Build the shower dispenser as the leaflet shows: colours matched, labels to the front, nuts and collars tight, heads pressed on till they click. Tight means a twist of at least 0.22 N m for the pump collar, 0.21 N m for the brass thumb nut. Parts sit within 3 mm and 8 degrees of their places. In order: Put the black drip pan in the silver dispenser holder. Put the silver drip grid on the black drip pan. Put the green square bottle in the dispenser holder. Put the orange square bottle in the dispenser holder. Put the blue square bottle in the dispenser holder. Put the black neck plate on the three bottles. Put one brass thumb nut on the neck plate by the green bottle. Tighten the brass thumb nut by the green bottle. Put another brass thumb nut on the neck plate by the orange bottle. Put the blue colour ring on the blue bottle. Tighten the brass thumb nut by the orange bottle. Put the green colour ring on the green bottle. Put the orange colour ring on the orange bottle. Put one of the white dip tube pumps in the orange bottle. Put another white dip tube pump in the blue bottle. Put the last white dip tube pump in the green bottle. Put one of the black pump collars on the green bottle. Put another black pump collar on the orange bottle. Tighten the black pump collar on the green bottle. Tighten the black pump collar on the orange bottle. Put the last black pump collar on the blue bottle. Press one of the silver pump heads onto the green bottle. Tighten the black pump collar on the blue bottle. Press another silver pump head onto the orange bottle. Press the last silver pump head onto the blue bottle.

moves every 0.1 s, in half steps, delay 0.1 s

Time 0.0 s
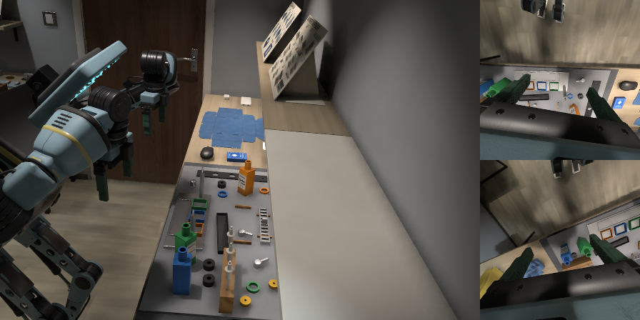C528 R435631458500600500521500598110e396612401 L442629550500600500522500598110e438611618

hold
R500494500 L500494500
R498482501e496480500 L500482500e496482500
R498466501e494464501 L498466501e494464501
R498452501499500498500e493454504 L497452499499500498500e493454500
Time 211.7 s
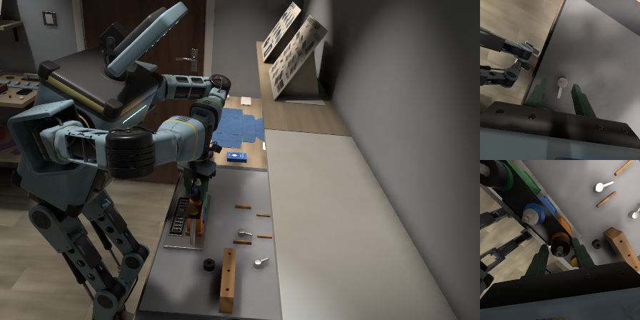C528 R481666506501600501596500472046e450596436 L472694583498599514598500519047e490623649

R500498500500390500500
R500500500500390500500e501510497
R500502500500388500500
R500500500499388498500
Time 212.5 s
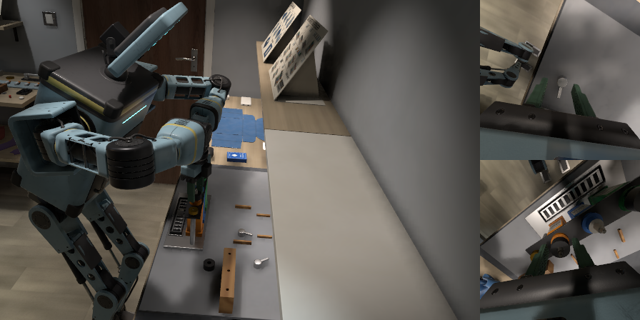C528 R481666506501600501517499599046e451600435 L472694583498599514598500519047e490623649

R500500500499390498500
R500504500498388501500
R500500500500414500460
R500500500500460500460
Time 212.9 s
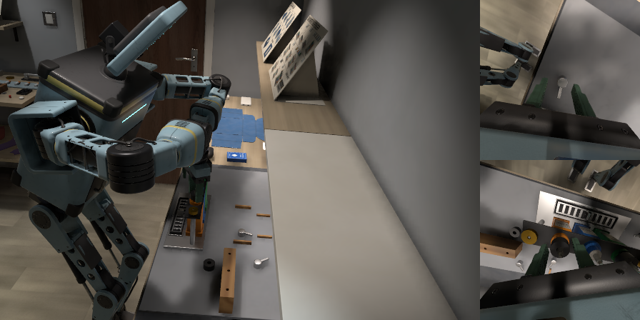C528 R481666506500600500439500579046e451603434 L472694583498599514598500519047e490622649

R500498500499490498461
hold
R500500500500526500500e499492498
R500500500501572502500
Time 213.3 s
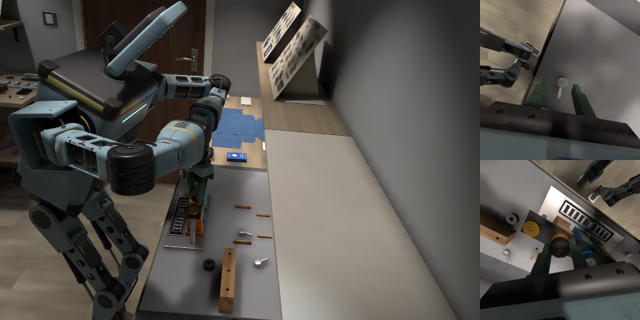C528 R481666506501600500433500574034e451602434 L472694583498599514598500519047e490623649

R500500500501602502500e499488503
R500500500500612500500
R498500501500612500500
R500500500501612502500e499490503
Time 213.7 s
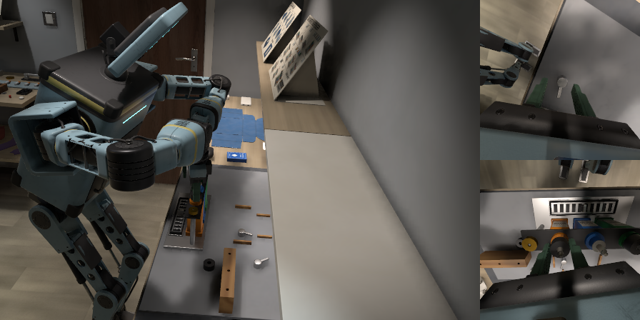C528 R481666506501600500503500600034e451601435 L472694583498599514598500519047e490623649

R500500500501612502500
R498500501501612502500
R498500501501612502500e498488501
R500500500501612502500
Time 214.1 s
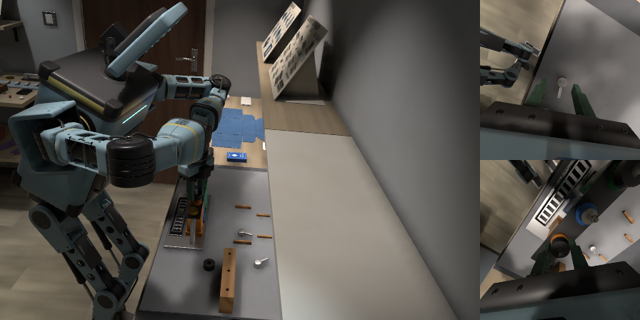C528 R481666506501600500577499564034e451598435 L472694583498599514598500519047e490623649

R500500500501612502500
R500500500501612502500e499490503
R498500501501612502500
R498500501501612502500e499484503
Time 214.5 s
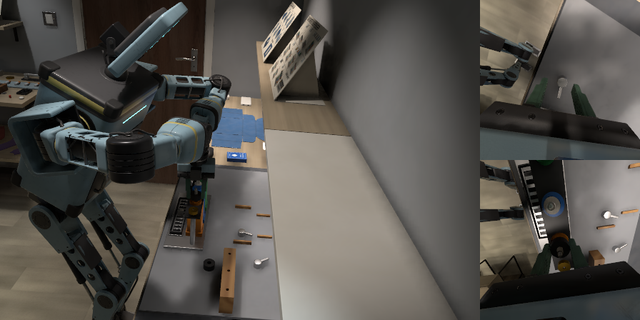C528 R481666506501600500599499484034e450596436 L472694583498599514598500519047e490623649

R498500501501612502500
R498500501501614502500
R498500501501612502500e498484504
R498500501501612502500
